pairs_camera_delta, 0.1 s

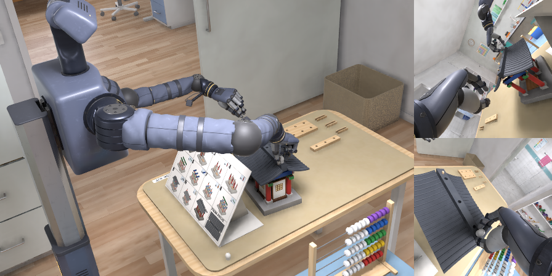R 262 73 1726, 8 85 52, 62 -45 64, 18, tips 15 29 124, 24 63 125, 7 63 125, -10 42 57, -22 42 52. L 131 -97 1987, 68 69 25, -45 13 88, 16, tips 15 -31 125, 24 -62 125, 6 -62 125, -10 -41 66, -22 -39 60. Base. Camera 1263, -9 -83 -55

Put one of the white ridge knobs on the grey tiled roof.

R: position x=-2 y=-10 z=-7 rotation rx=+0.1 ry=+0.0 rz=+0.0 grip=+3 thumb thumb_x=+0 thumb_y=-1 thumb_z=+0 index index_x=+0 index_y=+4 index_z=+0 middle middle_x=+0 middle_y=+3 middle_z=+0 ring ring_x=+0 ring_y=+0 ring_z=+2 little little_x=+0 little_y=-1 little_z=+2 | L: position x=+0 y=+0 z=+0 rotation rx=-0.1 ry=+0.0 rz=+0.0 grip=+1 thumb thumb_x=+0 thumb_y=+0 thumb_z=+0 index index_x=+0 index_y=+0 index_z=+0 middle middle_x=+0 middle_y=+0 middle_z=+0 ring ring_x=+0 ring_y=+0 ring_z=+0 little little_x=+0 little_y=+0 little_z=+0 | base forward=+0 left=+0 turn_left=+0.0
